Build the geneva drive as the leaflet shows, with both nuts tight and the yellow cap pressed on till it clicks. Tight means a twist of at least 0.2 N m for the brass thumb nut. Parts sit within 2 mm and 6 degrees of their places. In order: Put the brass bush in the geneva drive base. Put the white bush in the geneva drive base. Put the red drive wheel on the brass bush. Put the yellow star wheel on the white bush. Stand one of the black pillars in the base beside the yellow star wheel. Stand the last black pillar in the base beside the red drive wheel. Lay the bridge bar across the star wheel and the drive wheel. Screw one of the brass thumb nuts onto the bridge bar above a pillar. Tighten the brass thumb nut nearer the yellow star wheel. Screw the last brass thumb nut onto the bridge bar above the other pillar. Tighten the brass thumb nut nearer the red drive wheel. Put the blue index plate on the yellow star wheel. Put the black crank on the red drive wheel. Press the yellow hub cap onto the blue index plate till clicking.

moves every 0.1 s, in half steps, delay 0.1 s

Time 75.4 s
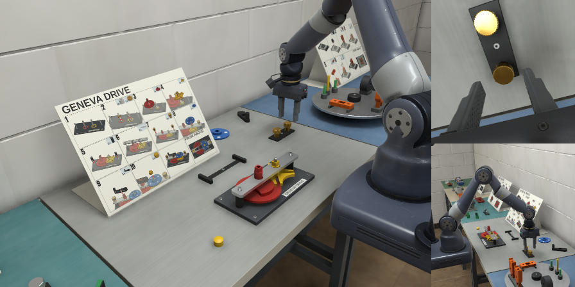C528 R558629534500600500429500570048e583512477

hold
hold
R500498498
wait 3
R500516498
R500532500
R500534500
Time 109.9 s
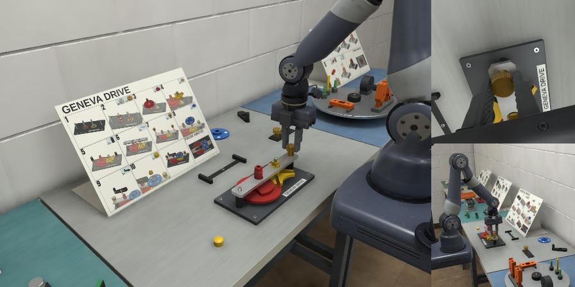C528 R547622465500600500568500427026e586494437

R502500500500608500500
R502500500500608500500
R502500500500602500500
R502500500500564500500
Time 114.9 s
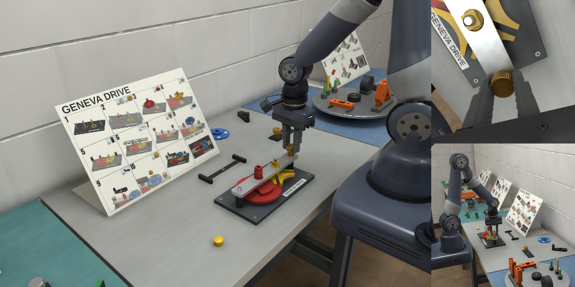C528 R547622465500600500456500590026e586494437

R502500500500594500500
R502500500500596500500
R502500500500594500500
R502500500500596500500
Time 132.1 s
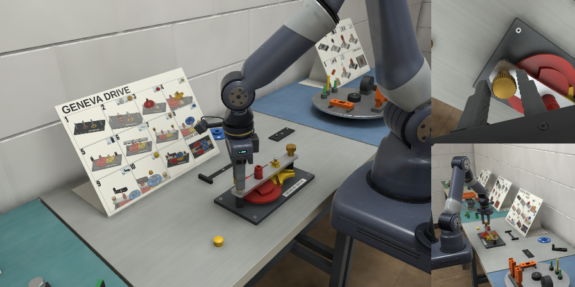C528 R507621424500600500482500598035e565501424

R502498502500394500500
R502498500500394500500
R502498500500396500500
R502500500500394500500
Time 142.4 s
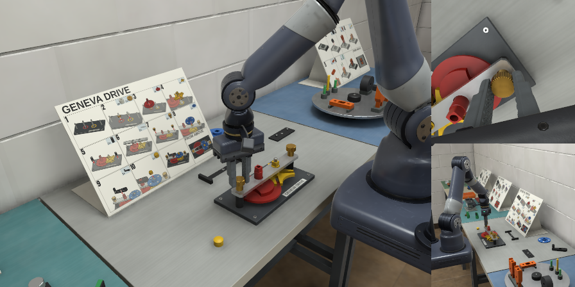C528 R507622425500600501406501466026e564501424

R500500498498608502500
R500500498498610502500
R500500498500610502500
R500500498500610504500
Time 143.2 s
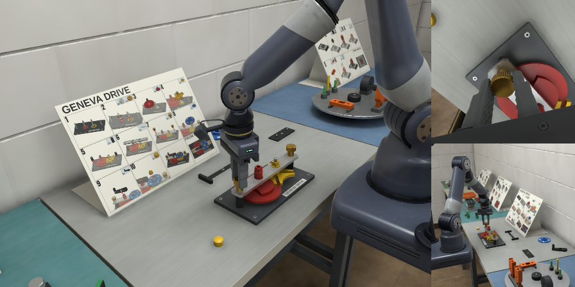C528 R508622425501600500474501596026e564501424

R500498498502608502500
R500498500502610502500
R500498500502610502500
R500498500502608500500
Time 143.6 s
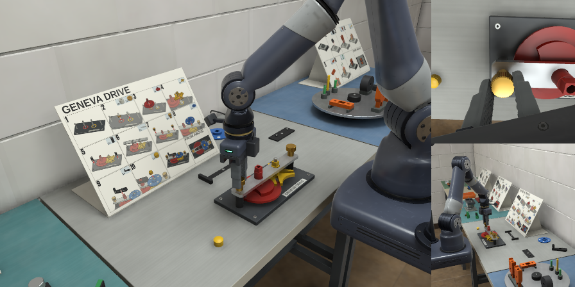C528 R507622425500600499553500585026e564501424

R500498500502608500500
R500498500502610500500
R500498500502606500500
R500498500500606500500
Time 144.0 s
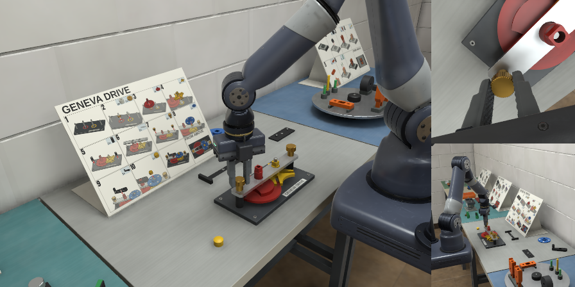C528 R507622425500600500598500518026e564501424

R500498500500608500500
R500498500500608500500
R502498500500606502500
R502498500500608502500
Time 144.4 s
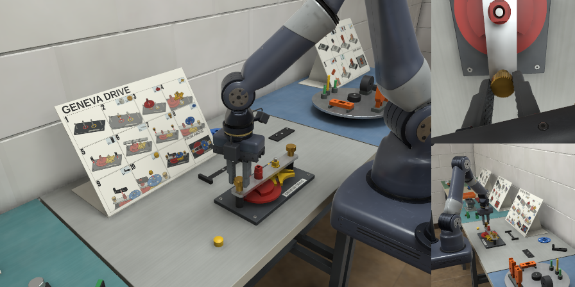C528 R507622425500600500575500434026e564501424

R502498500500604502500
R502498500500562502500
hold
R502498500502504500500
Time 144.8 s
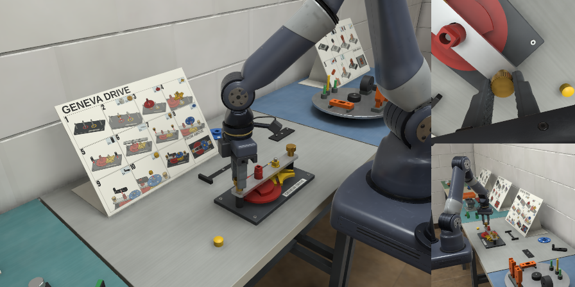C528 R507622425500600500526500403026e564501424

hold
hold
R502498500500500500510
R502498500500500500509
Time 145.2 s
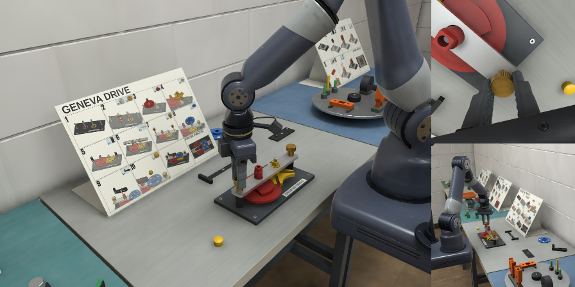C528 R507622425500600500524500403026e564501424

hold
R502498500
R502498500500496502500
R502500500500482500500
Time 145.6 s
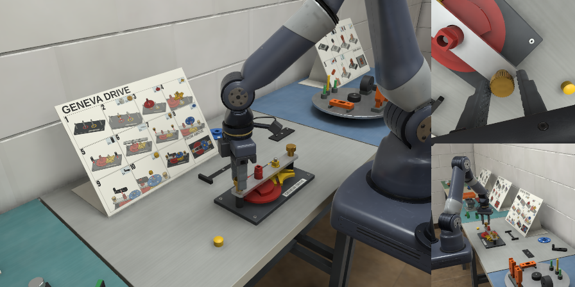C528 R507622424501600500524500403035e564501424

R502502502500464500500
R502500502500434500500
R502498502500408500500
R502498500500400500500
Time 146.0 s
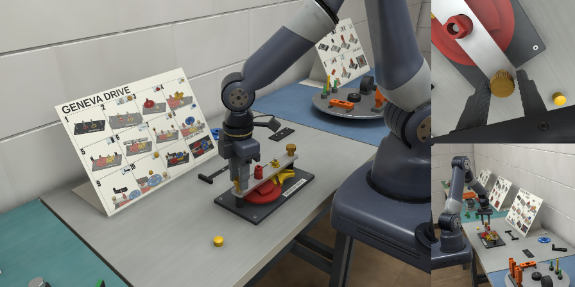C528 R507622424500600500552500414035e564501424

R502500500500394500500
R502500502500394500500
R502500502500394500500
R502498502500394500500
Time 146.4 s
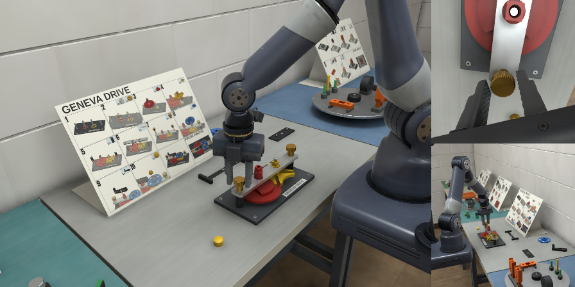C528 R507622424500600500597500476035e564501424

R502498500500396498500
R502498500500394498500
R502500500500396500500
R502500502500398500500
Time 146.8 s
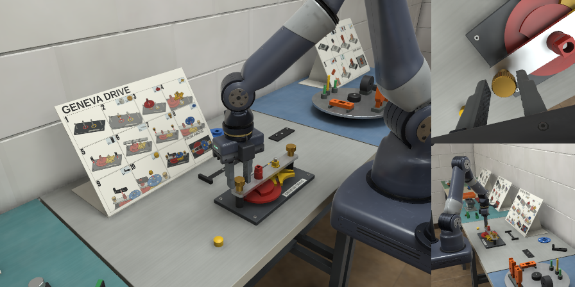C528 R507622424500600500584499554035e564501424

R502498502500394500500
R502498502500394500500
R502498500500394498500
R502500500500394498500
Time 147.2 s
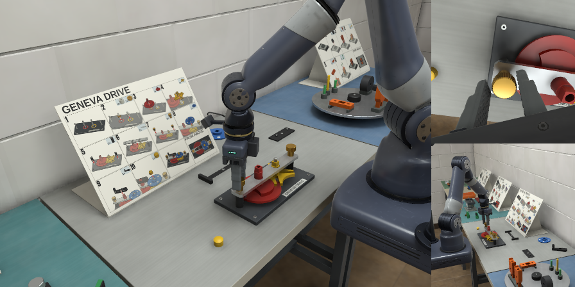C528 R507622425500600500522500598035e564501424

R502500500500396500500
R502498502500394500500
R502498502500394500500
R502500502500394498500
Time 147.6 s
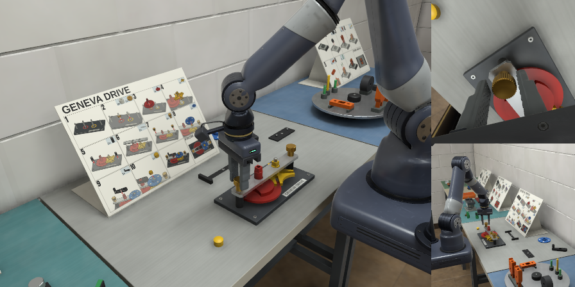C528 R507622424500600500445500583035e564501424

R502500500500394498500
R502498500500394500500
R502498500500396500500
R502498502500396500500
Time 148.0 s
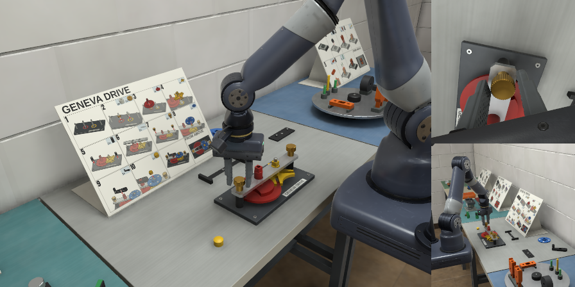C528 R507622424500600500400500508035e564501424

R502500502500394500500
R502498502500396500500
R502498500500394500500
R502498500500394500500
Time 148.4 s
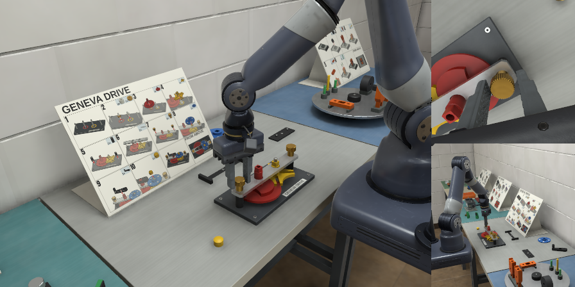C528 R507622425500600500425500434035e564501424

R502500500500402498500
R502500502500438498500
hold
hold
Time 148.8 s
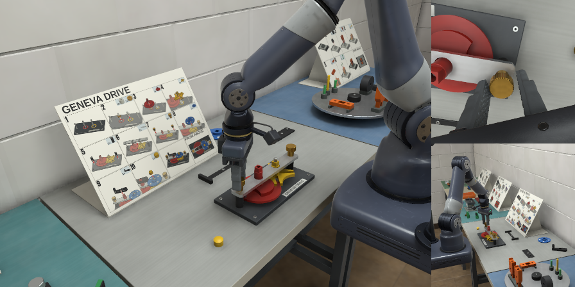C528 R507622425501600501473501404035e564501424

R502498500500500502466
hold
hold
hold
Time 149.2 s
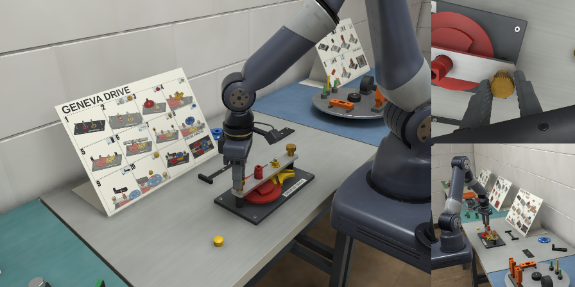C528 R507622425500600501473501404027e564501424

hold
hold
R502498498498546500500
R502498498498592500500
R502498498498610500500
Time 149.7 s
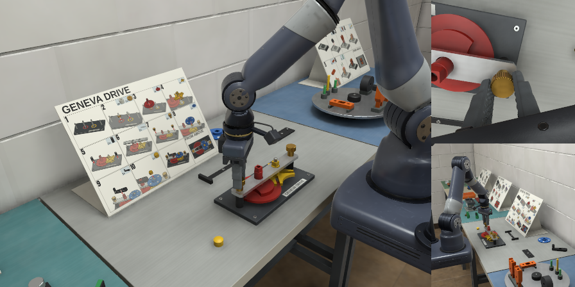C528 R507622425500600501461501408026e564501424

R502498498498610502500
R502498498500608502500
R502498498500608502500
R500498498498612502500
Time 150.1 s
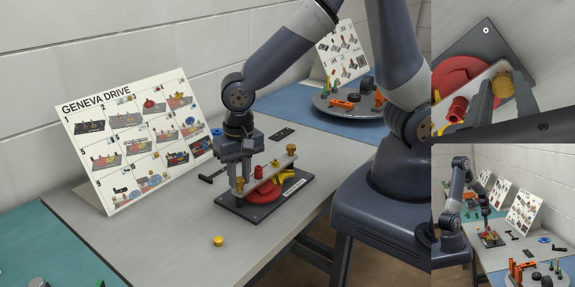C528 R507622425501600501406501465026e564501424

R500498498498612502500
R500498498500610502500
R500498498500610504500
R500498498500610504500
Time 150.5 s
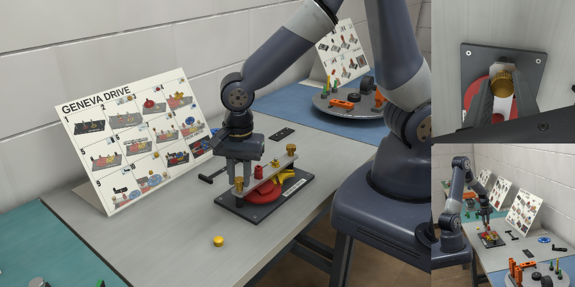C528 R507622425501600500411501545026e564501424

R500498498500610504500
R500498498502610502500
R500498498502608502500
R500498498502610502500
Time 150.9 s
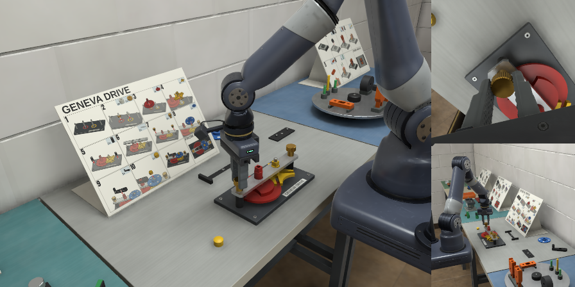C528 R507622425501600500473500596026e564501424

R500498498500610502500
R500498500500610502500
R500498500502608502500
R500498500502610502500
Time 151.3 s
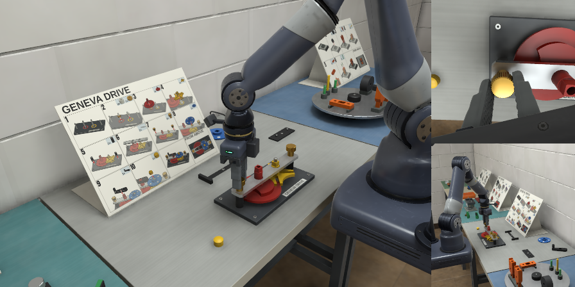C528 R507622425501600500552500586026e564501424

R500498500500610502500
R500498500500610500500
R500498500500610502500
R500498500500606502500
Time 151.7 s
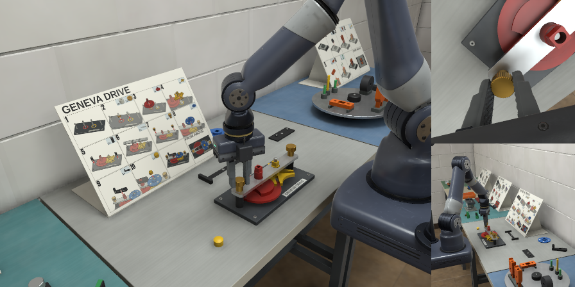C528 R507622425500600500600500509026e564501424

R500496500500608502500
R500496500500606502500
R500496500500610502500
R502496500500608502500
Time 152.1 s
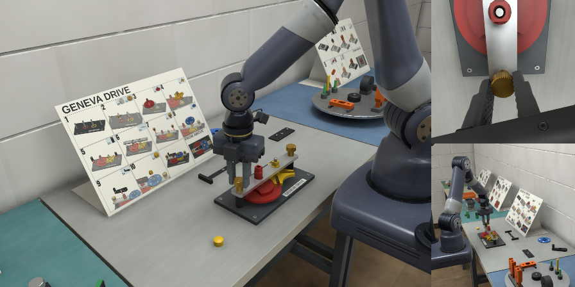C528 R507622425501600500581499441026e564501424

R502496500502602502500
R502496500502564502500
hold
hold
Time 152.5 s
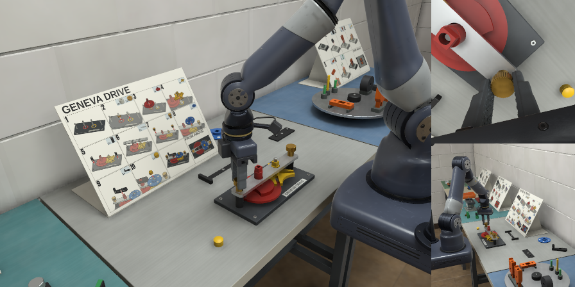C528 R507622425501600500525499403026e564501424

hold
R502496500502500500510
R502496500502500500509
R502498500
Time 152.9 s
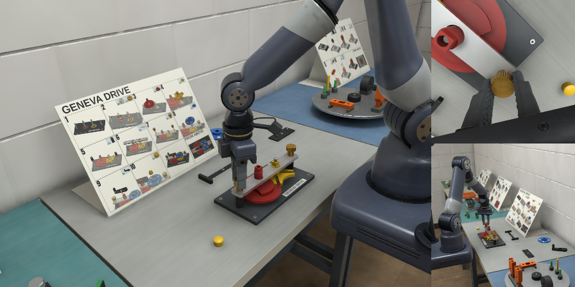C528 R507622425501600500525500403034e564501424

hold
R502500500500490502500
R502500500500474500500
R502500502500450500500
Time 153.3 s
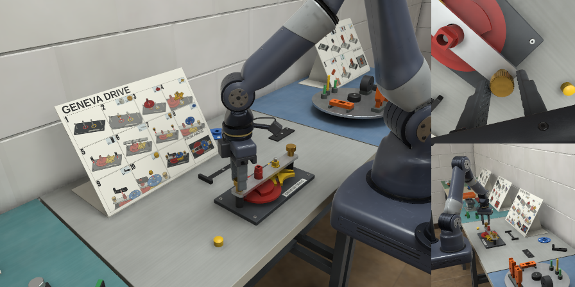C528 R507622424500600500528500404035e564501424

R502500502500422500500
R502500502500404500500
R502500500500398500500
R502498500500398500500
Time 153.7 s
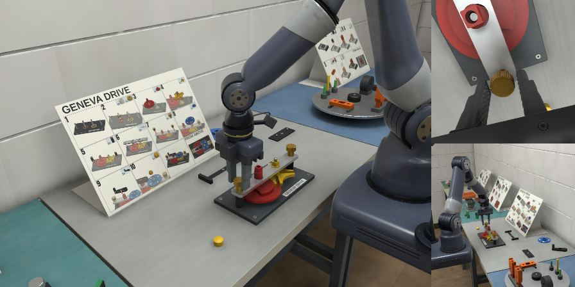C528 R507622424500600501580500439035e564501424

R502498502500398498500
R504498502500398498500
R502500502498398500500
R502498500498400500500
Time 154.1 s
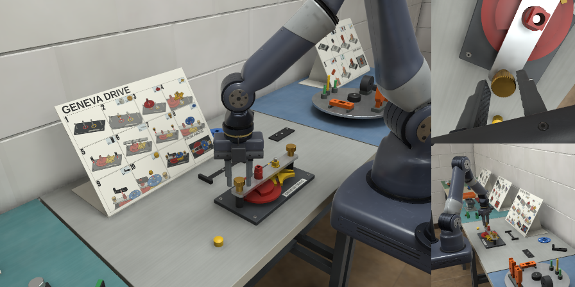C528 R507622424500600501600500503035e564501424

R502500500500398500500
R502498500500398500500
R502498502500398498500
R502498502500398500500
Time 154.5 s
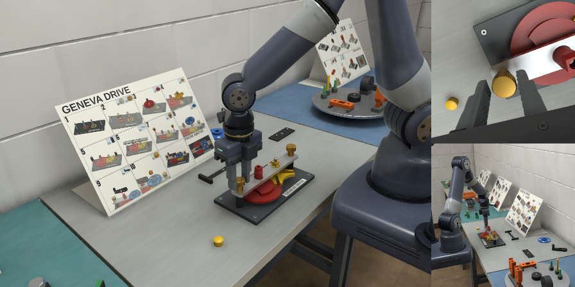C528 R507622424500600500569500572035e564501424

R502500500500400500500
R502500500500398500500
R502500500500396500500
R502498502500398500500
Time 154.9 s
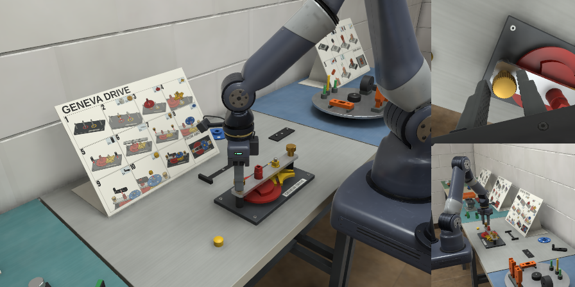C528 R507622424500600500498500600035e564501424

R502498502500400500500
R502498502500400500500
R502498500500398498500
R502500500500396498500
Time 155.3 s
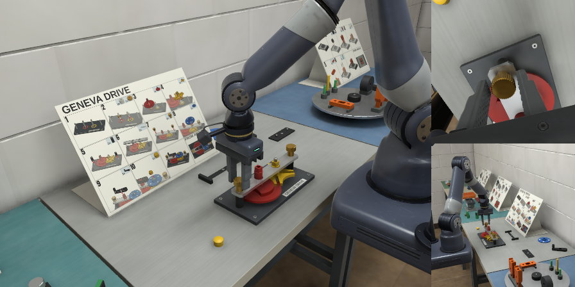C528 R507622425500600500422500563035e564501424

R502500500500398500500
R502498502500420500500
R502498502500464500500
hold
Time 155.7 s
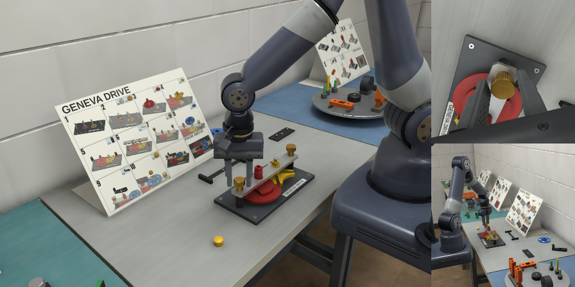C528 R507622424501600500400501506035e564501424

hold
R502498500500500502466
hold
R502498500500500500500
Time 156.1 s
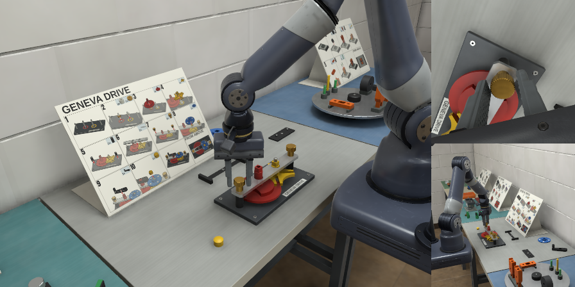C528 R507622424500600500400500502029e564501424

hold
hold
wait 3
R500500502500540500500
R500500502500580500500
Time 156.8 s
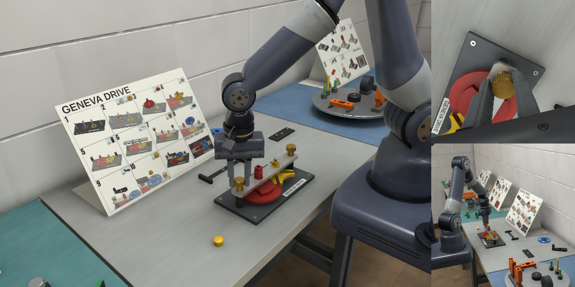C528 R507622424500600500400500502026e564501424

R502500502500594500500
R502500500500596500500
R502500500500594502500
R502500500500596502500
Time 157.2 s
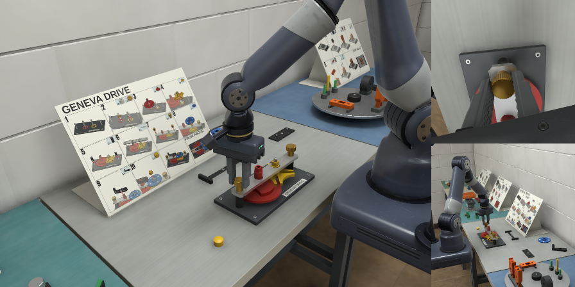C528 R507622425500600500429500570026e564501424

R502500500500594502500
R502500500500596500500
R502498500500596500500
R502498500500594500500
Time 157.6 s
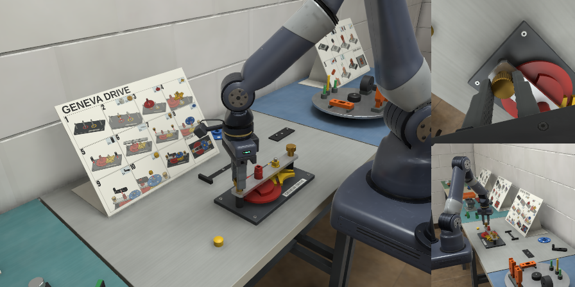C528 R507622425500600500484500599026e564501424

R502498498502596500500
R502498498502594502500
R502498498500582502500
R502498498500574500500
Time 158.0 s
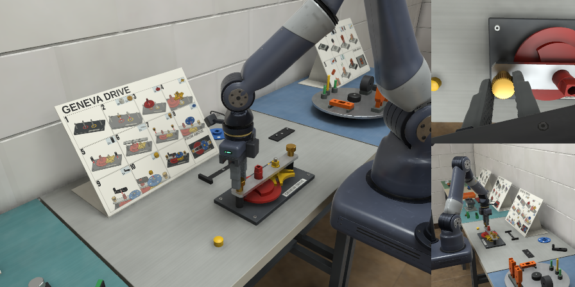C528 R507622425500600501559500581026e564501424

R502498498500566500500
R502498498500558500500
R502498498498548500500
R500498498498536502500
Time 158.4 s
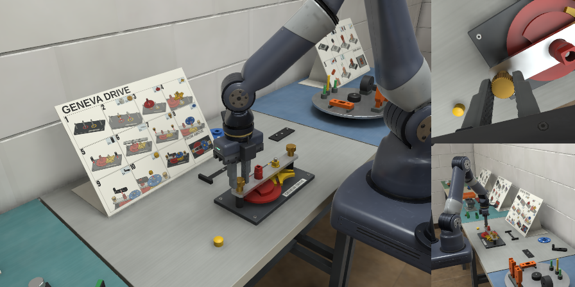C528 R507622425501600501589499546026e564501424

R500498500500522502500
hold
hold
R500498498500502500514
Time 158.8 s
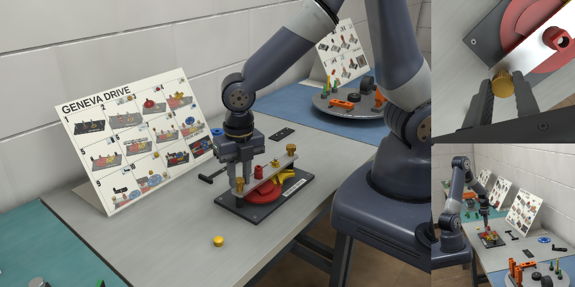C528 R507622425500600501594499535026e564501424

hold
hold
hold
hold
